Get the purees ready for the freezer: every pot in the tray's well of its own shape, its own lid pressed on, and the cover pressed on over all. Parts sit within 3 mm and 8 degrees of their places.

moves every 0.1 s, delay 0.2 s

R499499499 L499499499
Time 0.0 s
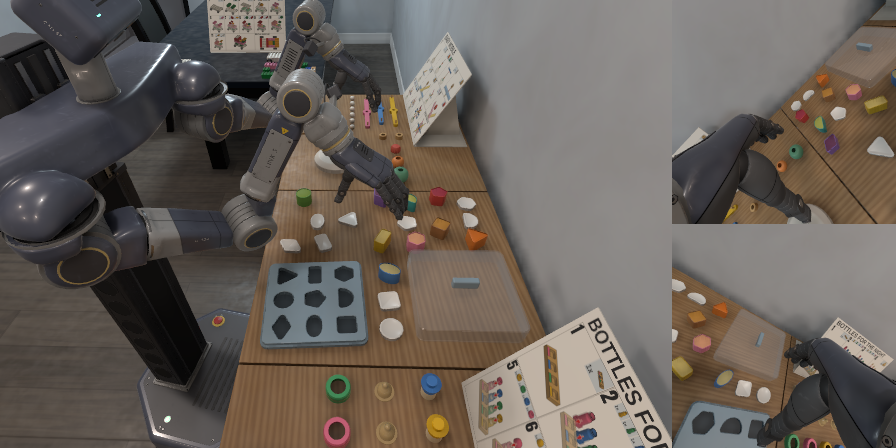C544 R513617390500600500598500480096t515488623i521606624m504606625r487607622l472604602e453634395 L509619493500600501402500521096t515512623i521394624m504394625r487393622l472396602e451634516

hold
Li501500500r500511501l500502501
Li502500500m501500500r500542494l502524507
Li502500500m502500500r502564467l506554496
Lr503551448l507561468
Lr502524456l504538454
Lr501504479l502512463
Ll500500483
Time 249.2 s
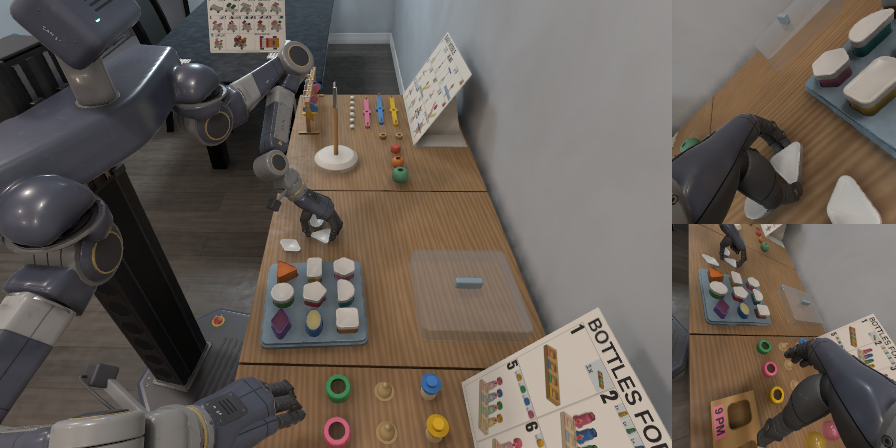C544 R469636296500600500567500574096t515488623i521606624m504606625r487607622l472604602e386621278 L487686438502600501401502513049t515487624i523423625m507423625r490459557l479459552e468599512

L499494500
L499492500
L499492501
L499494501
hold
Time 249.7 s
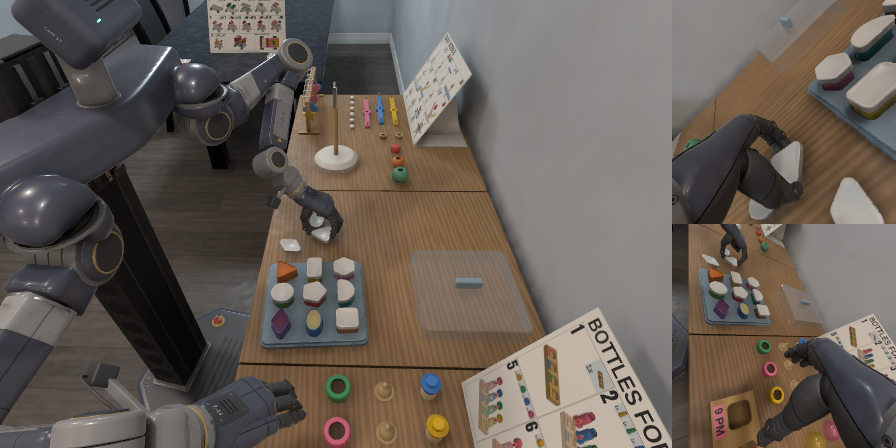C544 R469636296500600500567500574096t515488623i521606624m504606625r487607622l472604602e386621278 L487684438503600501401503513048t515486624i523423625m507423625r490458557l478458551e468597512

hold
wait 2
Le490514509
Le482528516
Le481531516
Le481531513
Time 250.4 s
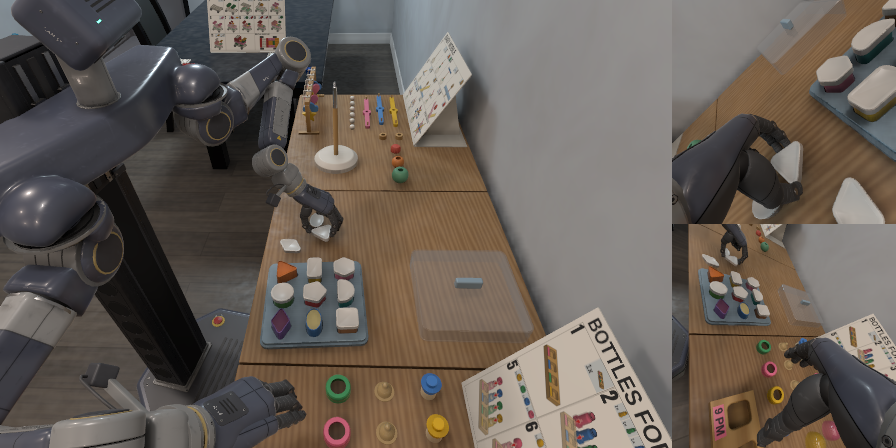C544 R469636296500600500567500574096t515488623i521606624m504606625r487607622l472604602e387622278 L487683438503600501401503513048t515486624i523423625m507423625r490458557l478458551e466598514

Le480533511
L500500500e482529508
L500496500
L499492500
L498488500
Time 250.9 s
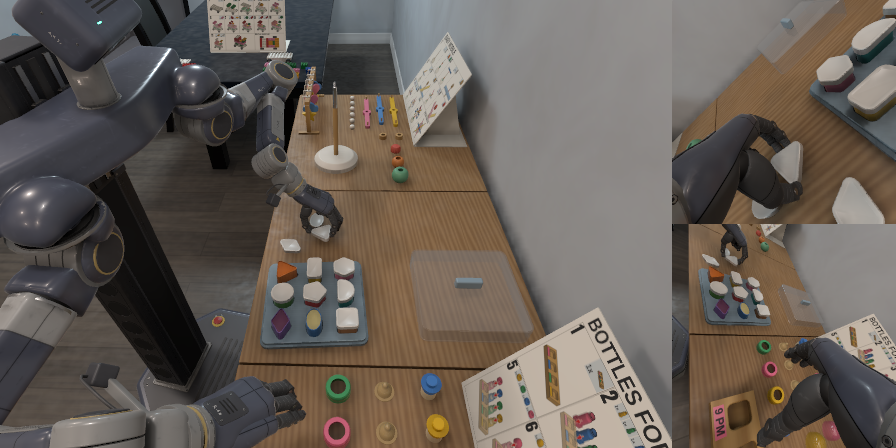C544 R469636296500600501567500574096t515488623i521606624m504606625r487607622l472604602e386622278 L487683438503600501401503513048t515486624i523423625m507423625r490458557l478458551e455615520

L499483500
L500479498
L499478493500502500500t500482497m499509497r500499499
L498484485500508500500
L497491478500514500500
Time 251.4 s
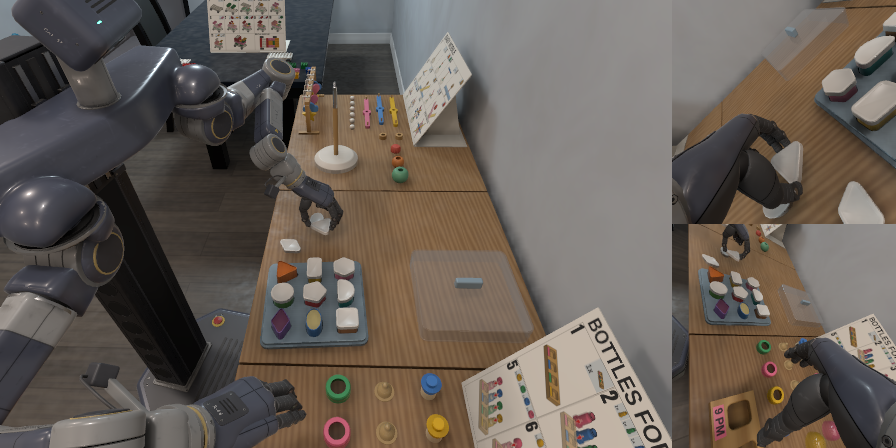C544 R469636296500600500567500574096t515488623i521606624m504606625r487607622l472604602e387621278 L487675438503600501401503513048t515486624i523423625m507423625r490458557l478458551e455612521

L497496476500516500500
L496498476500516500500e517494489
Re501500500 L492499476500516500500
L488500477499517500500
L484500479499517500500
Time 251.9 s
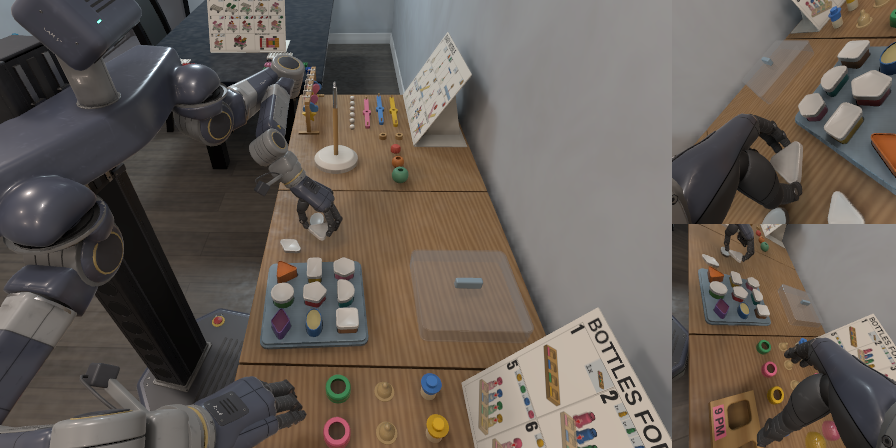C544 R470635296500600500567500574096t515488623i521606624m504606625r487607622l472604602e386621278 L486670426503600501407502536048t514486624i523423625m506423625r490457556l478458551e464608516

L481499481500516500500e513496489
Re501500500 L480500482500516500500
L481499482499516500500
L480499481499516500500
L481499482500516500500e515495484
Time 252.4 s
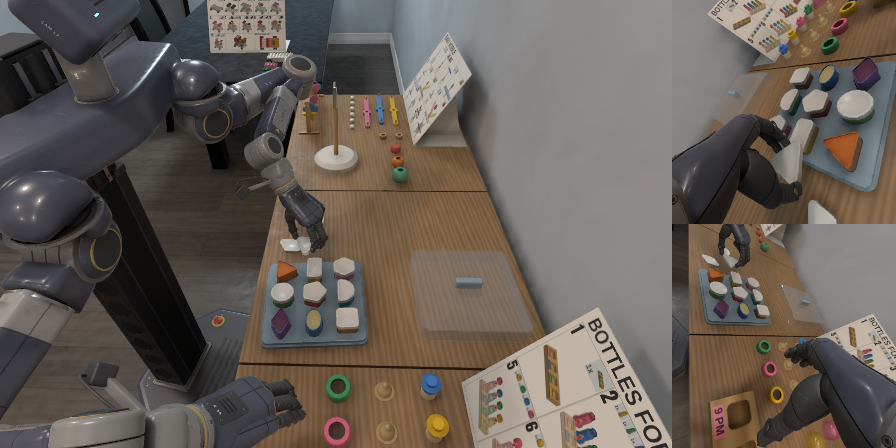C544 R469635296500600500567500574096t515488623i521606624m504606625r487607622l472604602e386621278 L477670414503600500423502563048t514486624i523423625m506423625r490457556l478458551e472607510

L480502483500516500500
L483503485500514500500
L487506489
L492508493499502500500
L496507498
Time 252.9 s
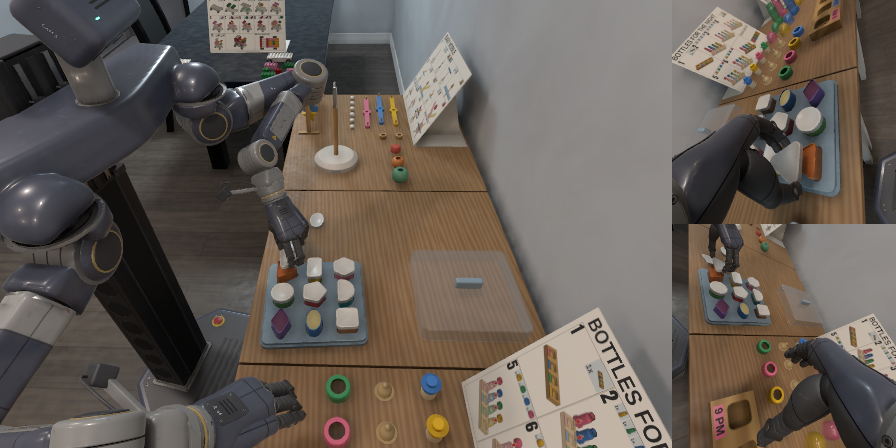C544 R469636296500600500567500574096t515488623i521606624m504606625r487607622l472604602e386621278 L467671404502600499445502583048t514486624i523423625m506423625r490457556l478458551e480607501

L499504501
L500502501
hold
hold
hold
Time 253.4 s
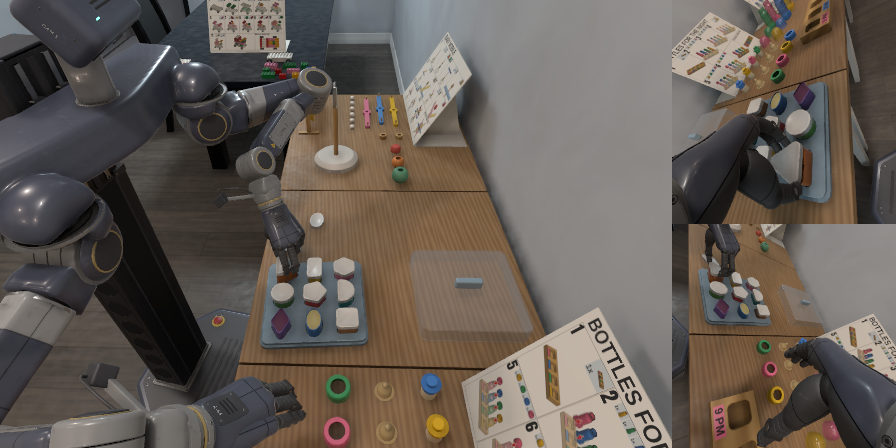C544 R469636296500600500567500574096t515488623i521606624m504606625r487607622l472604602e386621278 L465674402502600498446503584048t514486624i523423625m506423625r490457556l478458551e481611499

L499500501
L498501501501500501500
L497502501
L498502501501500501500
L498501501
L499501501
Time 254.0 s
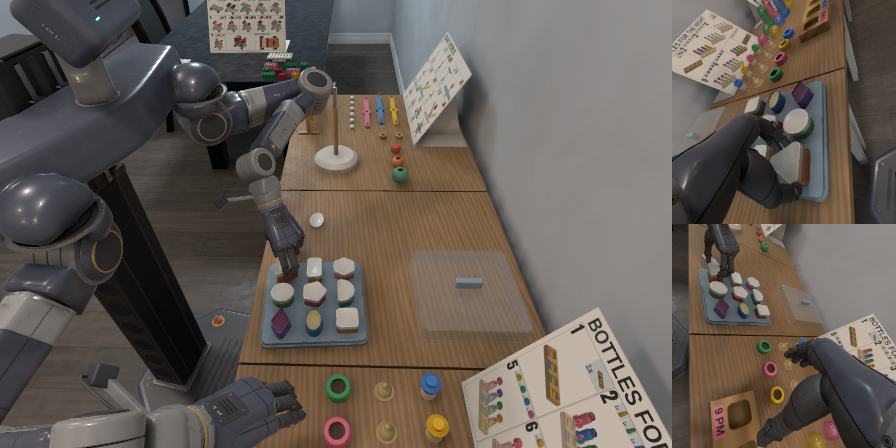C544 R469636296500600500567500574096t515488623i521606624m504606625r487607622l472604602e386621278 L465675402501600499446501584048t514486624i523423625m506423625r490457556l478458551e482612498

L499501500
L499501500
L499501500
L500502501
hold
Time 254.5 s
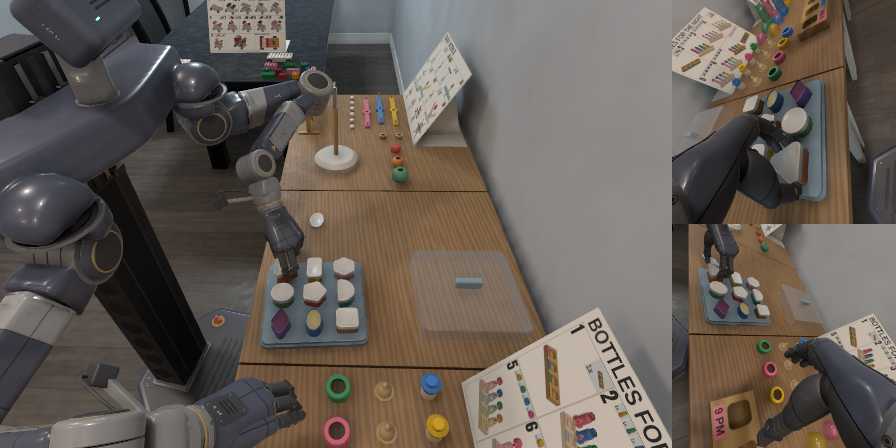C544 R469636296500600500567500574096t515488623i521606624m504606625r487607622l472604602e386621278 L464675402501600500446501584048t514486624i523423625m506423625r490457556l478458551e482612498

hold
L499501501
hold
L499501501
hold
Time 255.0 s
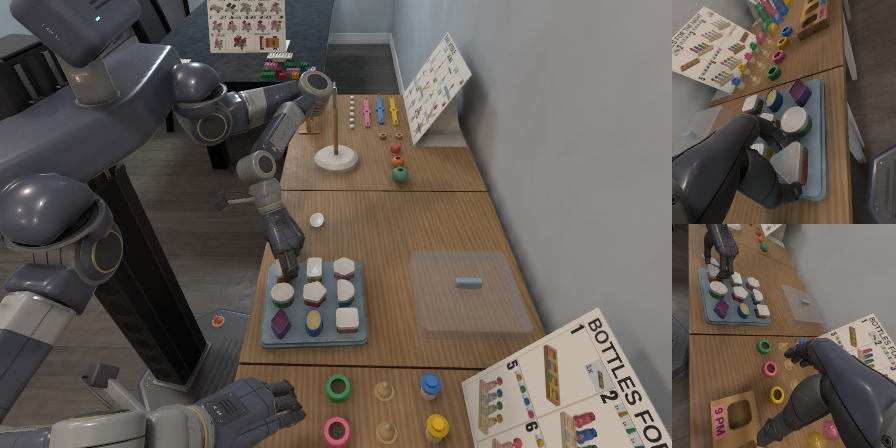C544 R469636296500600500567500574096t515488623i521606624m504606625r487607622l472604602e386621278 L464676402501600500446501584048t514486624i523423625m506423625r490457556l478458551e482613498

L499501501
L499501500
L499501500
hold
L499501501
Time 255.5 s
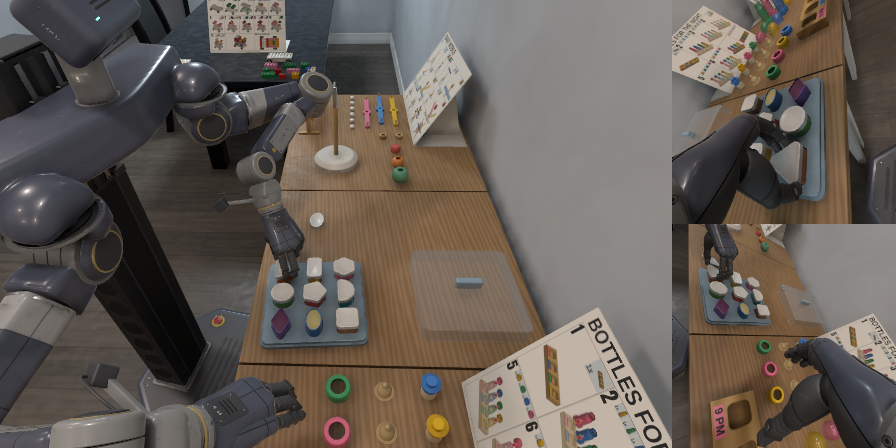C544 R469636296500600500567500574096t515488623i521606624m504606625r487607622l472604602e386621278 L464677402501600500446501584048t514486624i523423625m506423625r490457556l478458551e482614498

hold
L499501501
L499502501
hold
L499499501
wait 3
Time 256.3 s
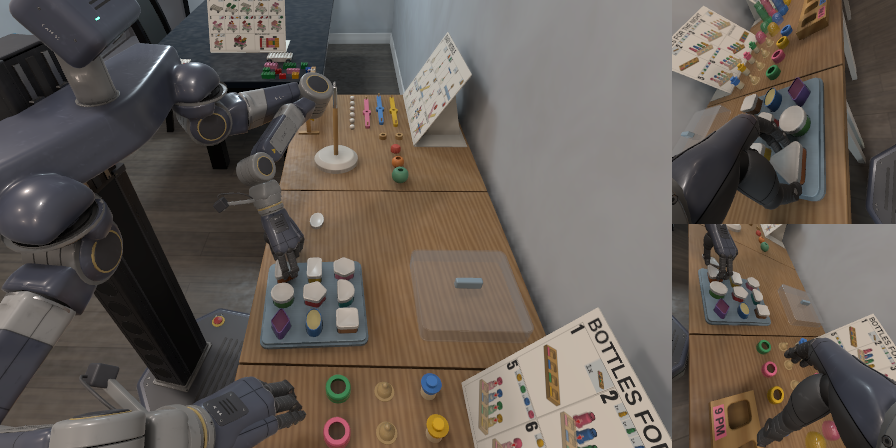C544 R469636296500600500567500574096t515488623i521606624m504606625r487607622l472604602e386621278 L464677402501600500446501584048t514486624i523423625m506423625r490457556l478458551e482614498

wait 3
L500501501
hold
L500501501
L500502500
hold
L500502501
hold
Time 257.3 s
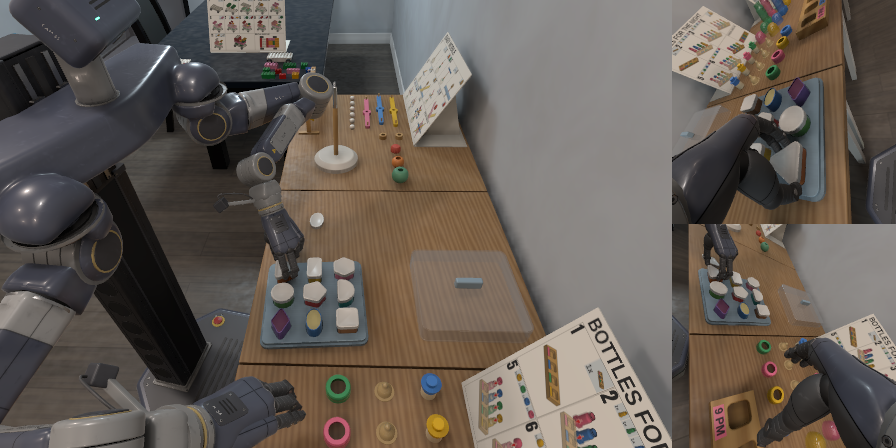C544 R469636296500600500567500574096t515488623i521606624m504606625r487607622l472604602e386621278 L464677402501600500446501584048t514487624i523423625m506424624r490457556l478458551e482614498

L500503501
hold
L500503501
L500504501
hold
Lm500508499
L500504501
hold
L499505501
hold
L500505501
L500506501
L499506502
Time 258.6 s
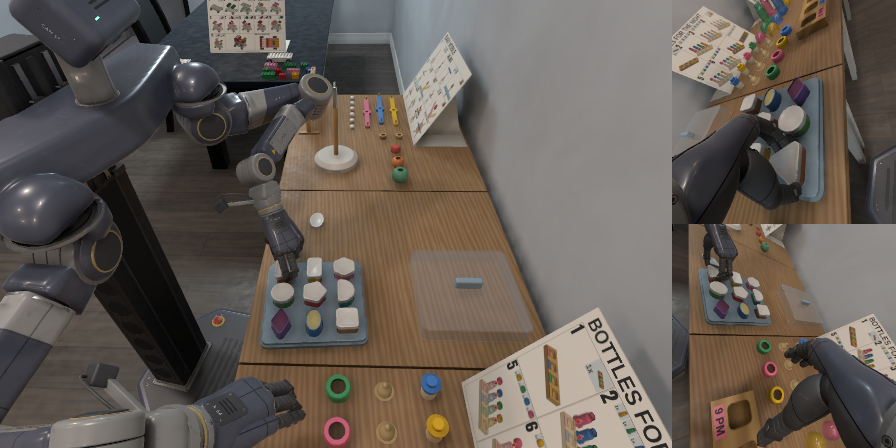C544 R469636296500600500567500574096t515488623i521606624m504606625r487607622l472604602e386621278 L464678402501600499446501584048t514487624i523424625m506424625r490457556l478458551e482615498

hold
L500506501
hold
L500506502t503481498
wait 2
L500503502t502488499i500505499m500505499
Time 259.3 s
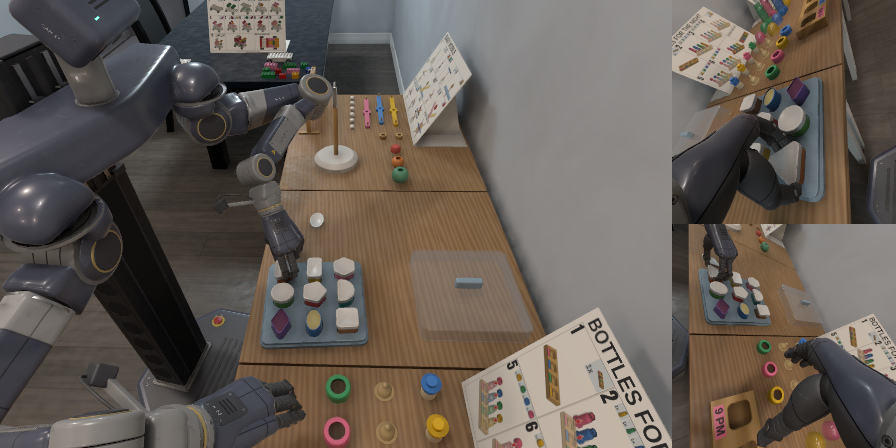C544 R469636296500600500567500574096t515488623i521606624m504606625r487607622l472604602e386621278 L464678402501600499446501584048t514487624i523424625m506424625r490457556l478458551e482615498

L499501502t500497500i500501500m500501500
L499501501t500501500i500499500m500499500
Lt500503500i500498500m500498500
Lt500503500i500497500m500497500
Lm500498500
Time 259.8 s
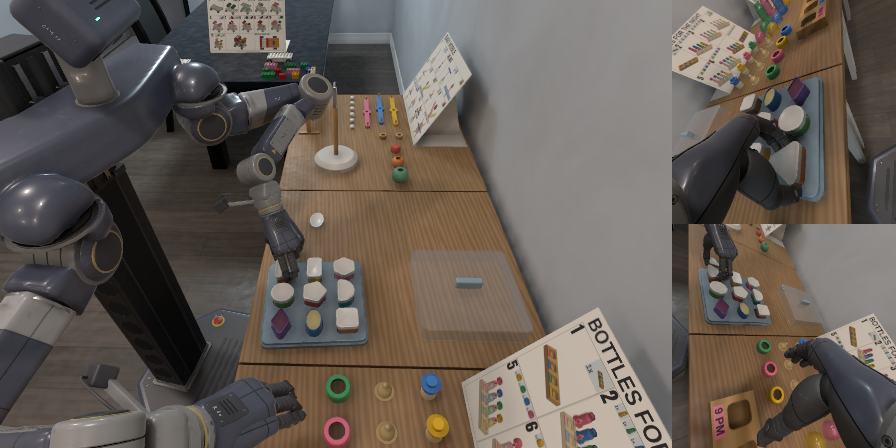C544 R470636296500600501567500574096t515488623i521606624m504606625r487607622l472604602e386621278 L464678402501600500446501584052t514488624i523422625m506422625r490457556l478458551e482615498

hold
Lt501499500i500498500m500498500r500501502l500501503
L500499501r500502506
L500495501r500501504l501502506
L500490501r500501503
L503485503t500499500r500502504l500500503
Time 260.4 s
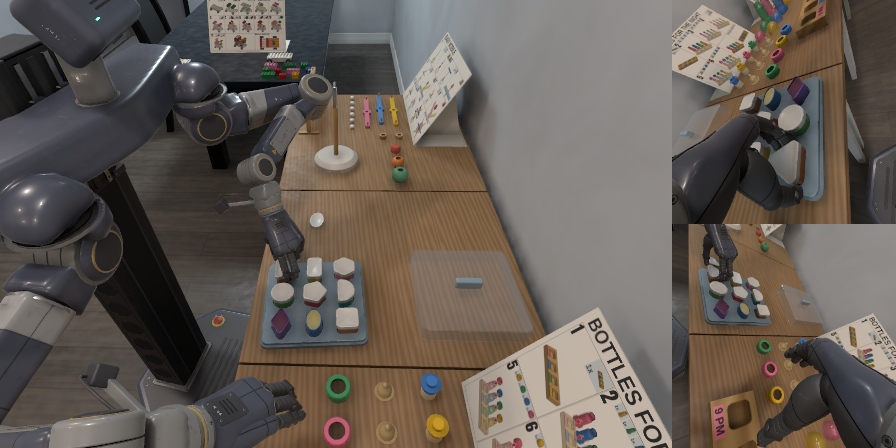C544 R469636296500600500567500574096t515488623i521606624m504606625r487607622l472604602e386621278 L464678402501600500446500584057t514490624i523418625m506418625r490459560l478459554e482615498

L508482508500498500500r500501505l500500503
L517486515500493500500t501494500i500502500m500502500l500500502
L525492521500487500500t500497500e480483524
L530497524500484499500t500494500i500503500m500502500
L532500525500484499500t500501500i500501500
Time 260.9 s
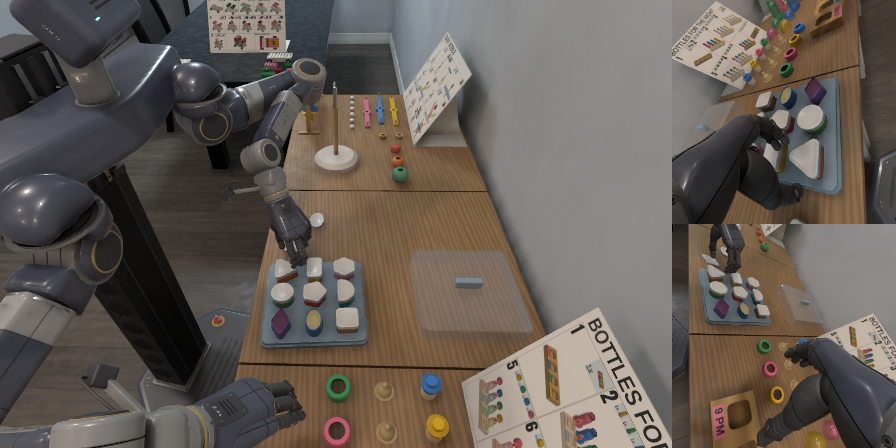C544 R469636296500600501567500574096t515488623i521606624m504606625r487607622l472604602e386621278 L470670407501600500440500580053t515487624i523419625m506419625r490460565l479461559e478607503

L532500524500484500500
L531499524500484500500
L528499526500484499500e480495514
L524500530500484499500
L511499534500484499500
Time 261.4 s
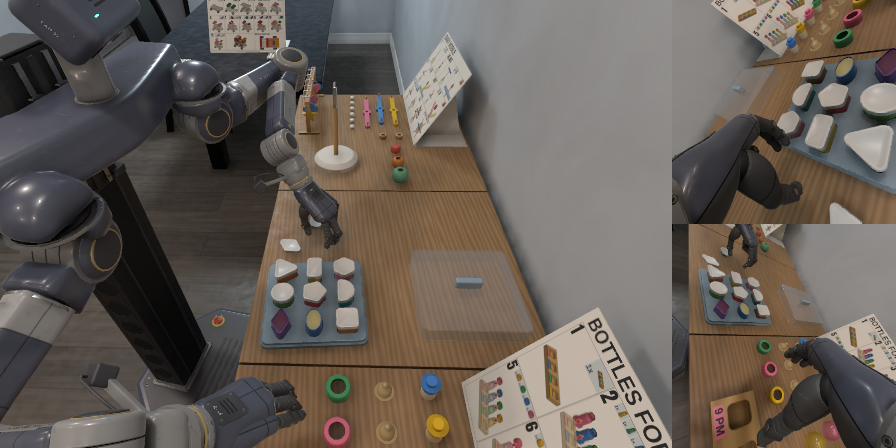C544 R469636296500600500567500574096t515488623i521606624m504606625r487607622l472604602e386621278 L488670421501600500418501558051t515486624i523420625m506420625r490460566l479461559e466603514

L498499537500484499500e465499519
L489501538500484499500
L485502537500484500500
L484502536500484500500
L485504535500484500500e453500510
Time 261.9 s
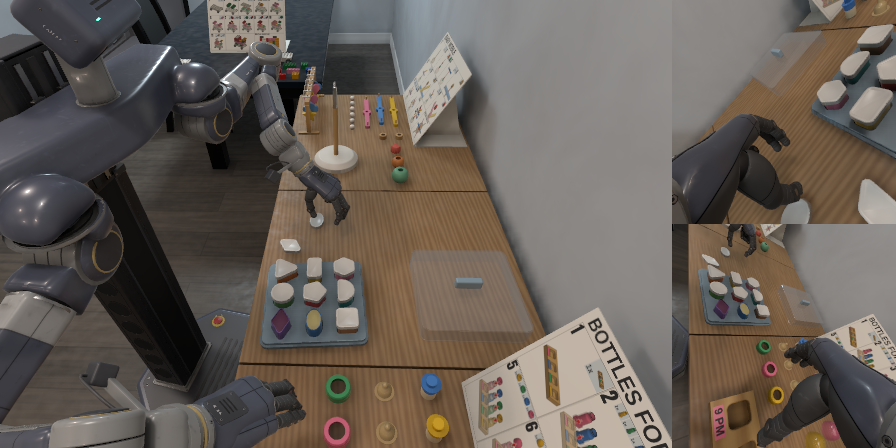C544 R469636296500600500567500574096t515488623i521606624m504606625r487607622l472604602e386621278 L489670442502600500404502527051t515487624i523420625m506420625r490460566l479461559e442603526

L489515528500487500500
L493527519501491500500
L496529509501495500500
L498524502
L499516500
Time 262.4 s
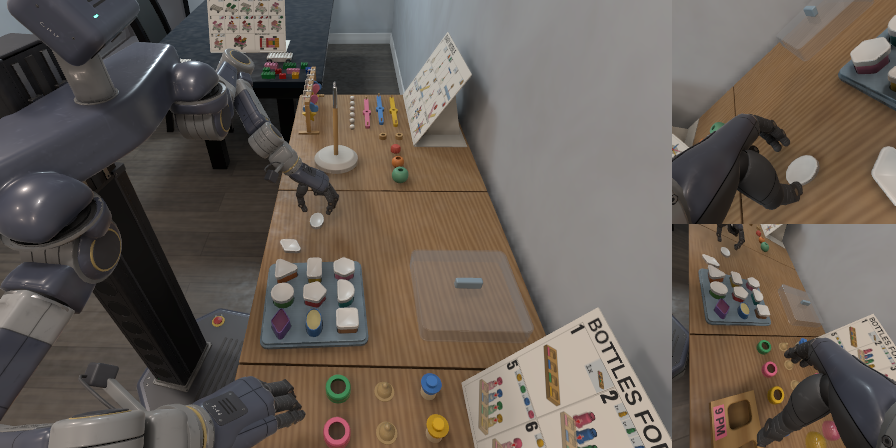C544 R469636296500600500567500574096t515488623i521606624m504606625r487607622l472604602e386621278 L483678455502600501400502506051t515487624i523420625m506420625r490460566l479461559e424608528

L499509500
L499504500
hold
hold
hold
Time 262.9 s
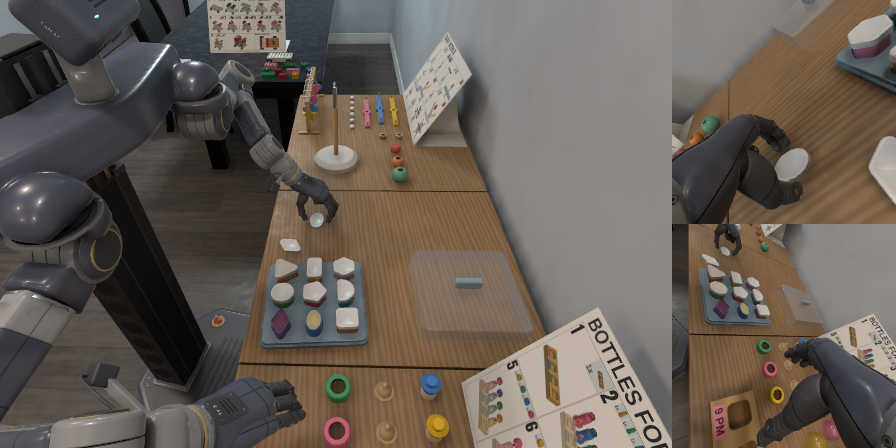C544 R469636296500600500567500574096t515488623i521606624m504606625r487607622l472604602e386621278 L483685454502600501400502506051t515487624i523420625m506420625r490460566l479461559e423616527

hold
L499501500t500496500i500503500m500503500e505496501
L499503500i500502500m500501500e508494501
L499503500t500497500i500503500m500502500e508495500
L499502500t500496500i500502500m500502500e507495500
Lt501490499i500505500m500505500r500500498l500500498
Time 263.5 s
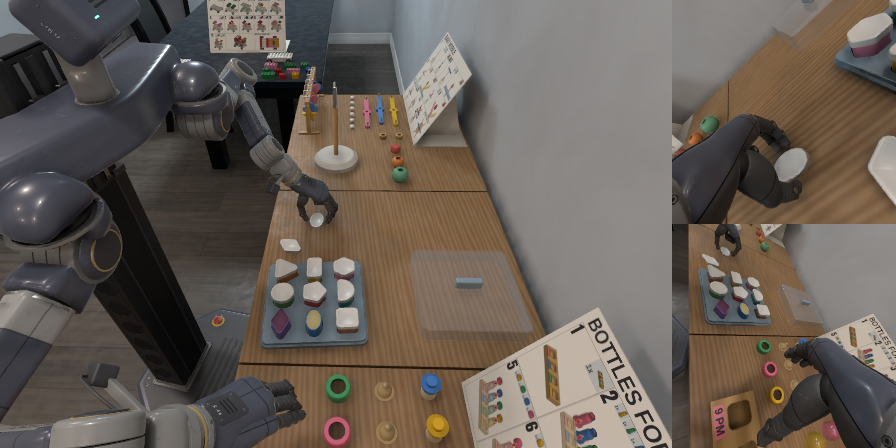C544 R469636296500600500567500574096t515488623i521606624m504606625r487607622l472604602e386621278 L483686454502600501400502506046t515483624i523423625m506422625r490460566l479461559e426614528

Lt500498500i500501500m500501500r500500501l501500500
Lt500502500i500499500r500500501l500500501
Lt499503501i501500500m500504501
Lm500504500
Li500501500m500504500
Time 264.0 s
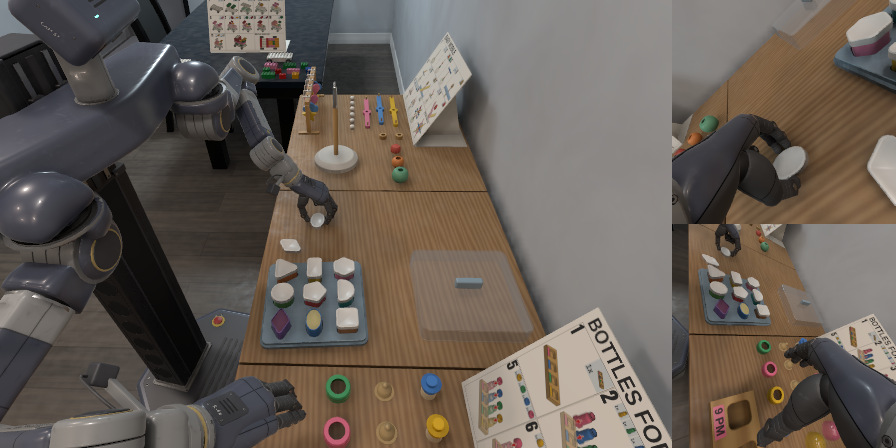C544 R469636296500600500567500574096t515488623i521606624m504606625r487607622l472604602e386621278 L483686454502600501400502506041t515480624i523424625m506424625r490460566l479461559e427614528

Lt500501500i499500500m500505500
Lt500494499i499503500m500503500r500500499l501500499
Lt501487497i499506499m500505498r500500497l501500497
Lt501481496i499509499m500507497
Lr500500497
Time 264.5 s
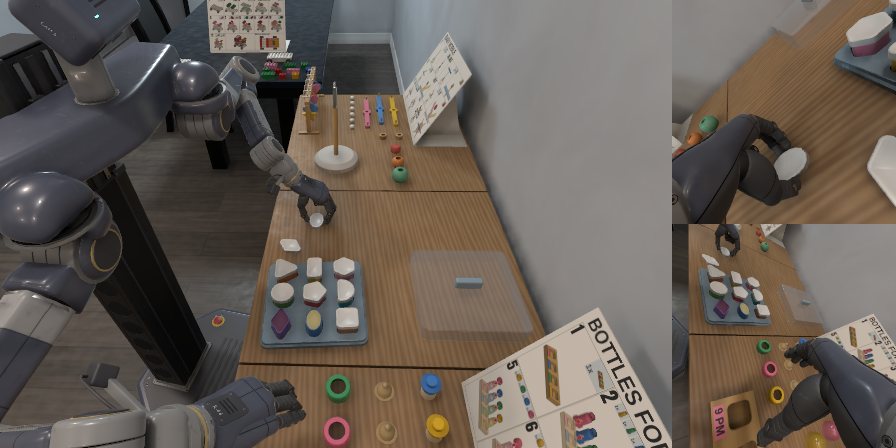C544 R469636296500600500567500574096t515488623i521606624m504606625r487607622l472604602e386621278 L483686454502600501400502506038t515480624i523427625m506429626r490460566l479461559e427613528

Lm500509497r500500497l500500498
Li500508498l500500498
Lr500500497l500500498
Lr500500497l501499498
L499498500
L499494500r500499497l500499498
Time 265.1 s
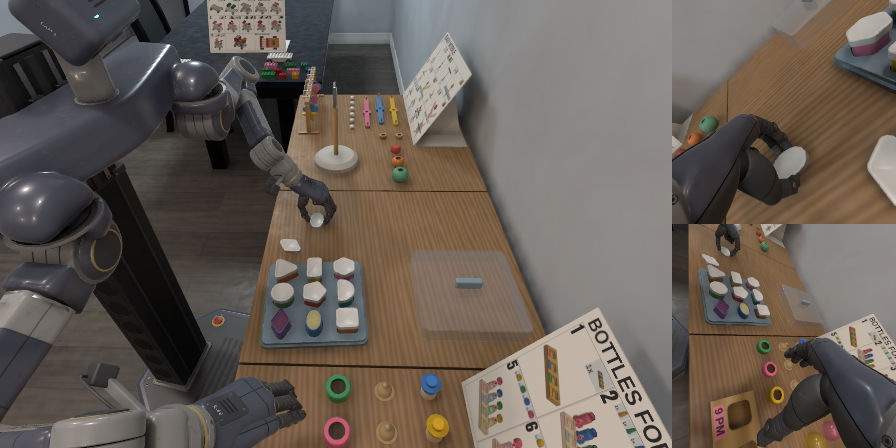C544 R469636296500600500567500574096t515488623i521606624m504606625r487607622l472604602e386621278 L483686454502600501400502506035t515478624i524428625m506429625r490460561l479460555e427614528

L500488500
L500482500
L501475500t501483496i499507499r499499499l500499498e505475501
L502470498
L501477497
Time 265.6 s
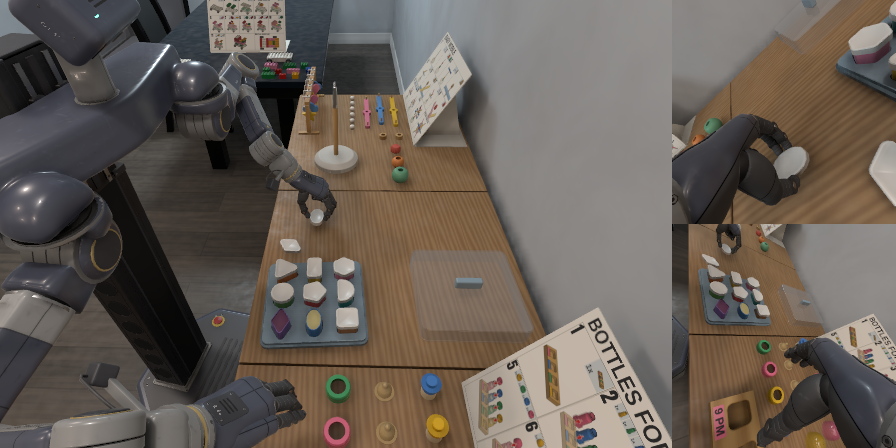C544 R469636296500600500567500574096t515488623i521606624m504606625r487607622l472604602e386621278 L483681454502600501400502506035t515478624i524428625m506429625r490459557l479459553e427610528

L500490498r500498499
hold
hold
hold
L502499498
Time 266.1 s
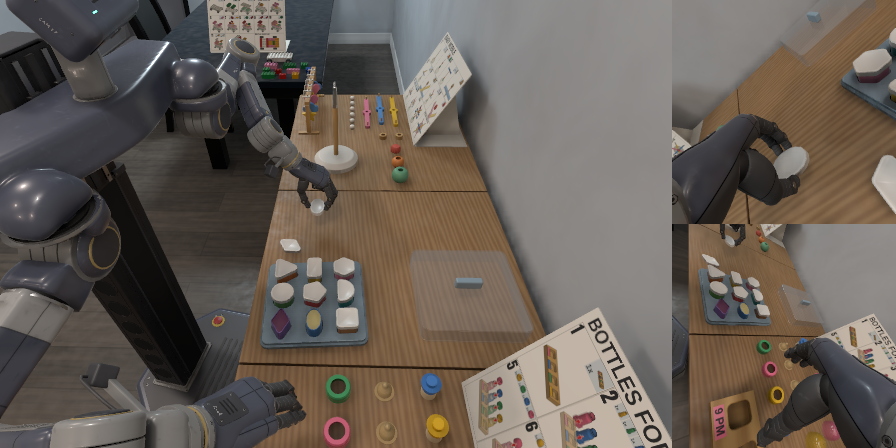C544 R469636296500600500567500574096t515488623i521606624m504606625r487607622l472604602e386620279 L484672453502600501400502506035t515478624i524428625m506429625r490457556l478458551e430601528

L507498495
L514499492500499500500
L519499488
L524497484
L526495478500499499500e545506484
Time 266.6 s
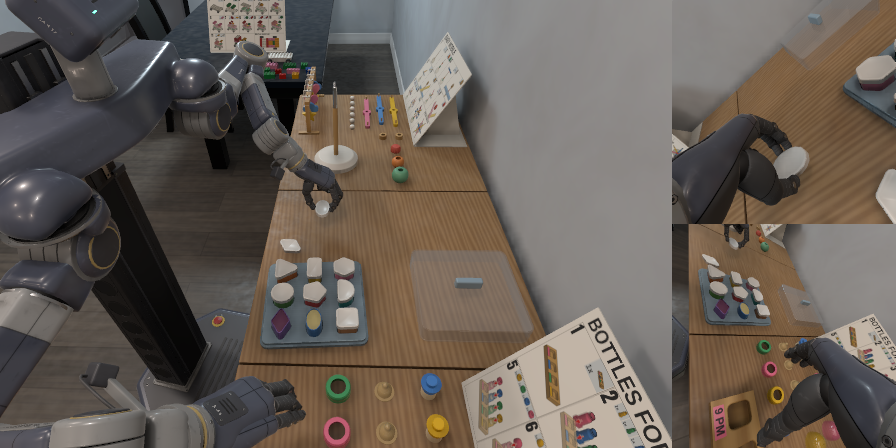C544 R469636296500600500567500574096t515488623i521606624m504606625r487607622l472604602e386620279 L489672450502600501400502505035t515478624i524428625m506429625r490457556l478458551e436603527

Re500500500 L520495472
L512497467e549511474
L502498464500499500500
L496498463e545512464
L492500463
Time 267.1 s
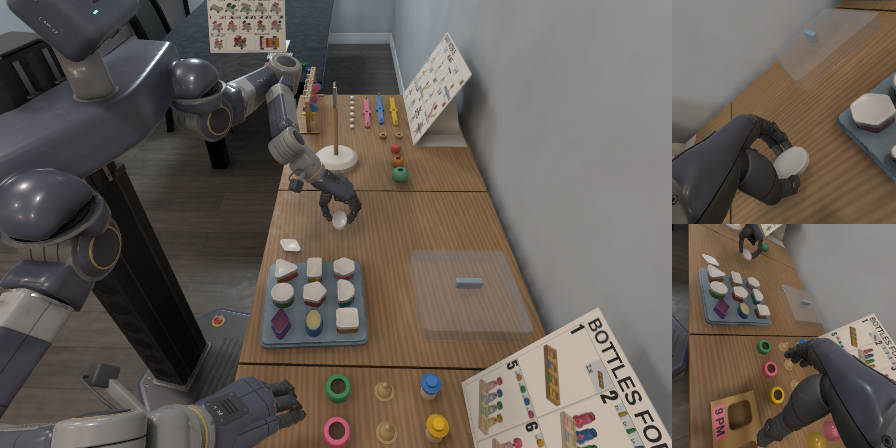C544 R470636296500600500567500574096t515488623i521606624m504606625r487607622l472604602e386621279 L500670436503600501400503504035t515478624i524428625m506429625r490457556l478458551e461608518

L491499464e537511459
L491499464500499500500
L491500464
L490501463e524509452
L490500463499499500500
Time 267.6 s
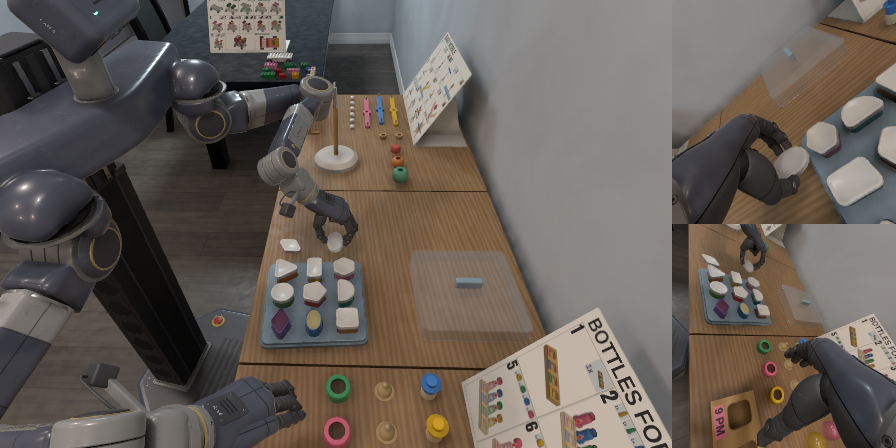C544 R469636296500600500567500574096t515488623i521606624m504606625r487607622l472604602e386621279 L496670415502600501400502502035t515478624i524428625m506429625r490457556l478458551e483615496

L490500464
L489500465e512506453
L490500465
L491500465500499499500
L491499464e501502456
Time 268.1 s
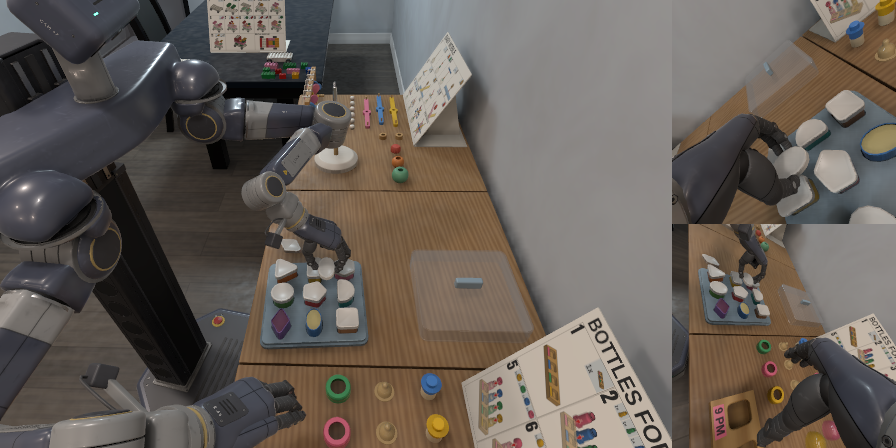C544 R469636296500600500567500574096t515488623i521606624m504606625r487607622l472604602e386621279 L491670394502600501400502501034t515478624i524428625m506429625r490457556l478458551e494620470

L491498464e501491457
L491498465499499500500e500485459
L491500466
L492503472
L494507481e495502479
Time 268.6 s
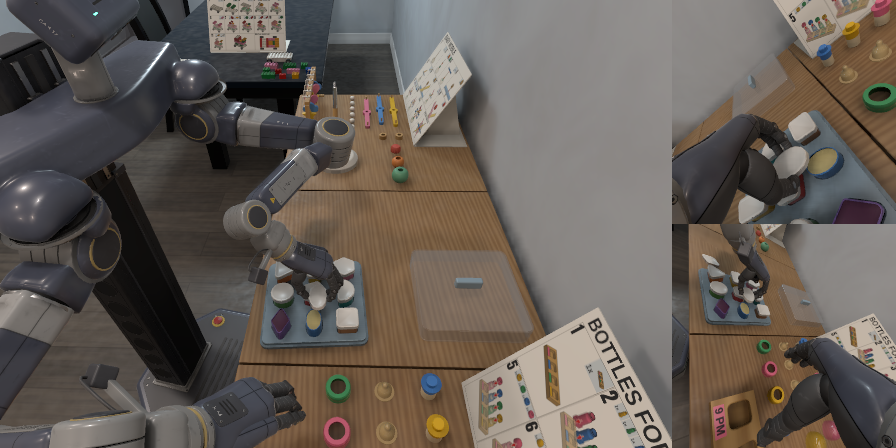C544 R469636296500600501567500574096t515488623i521606624m504606625r487607622l472604602e386621279 L487670373503600501400503499034t515478624i524428625m506429625r490457556l478458551e496618445

L497507490
L499506498
L499503501
hold
hold
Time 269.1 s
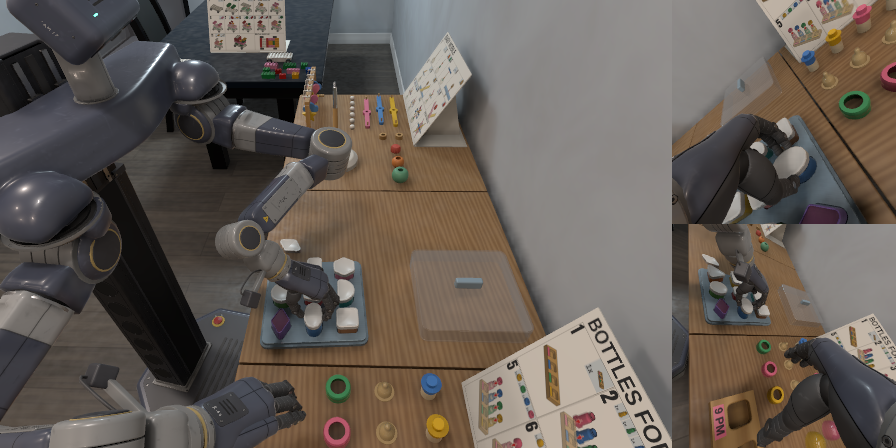C544 R469636296500600500567500574096t515488623i521606624m504606625r487607622l472604602e386621279 L485673366503600501400503499034t515478624i524428625m506429625r490457556l478458551e494619435

hold
L500499501500499500500
hold
L499499502500500500500
hold
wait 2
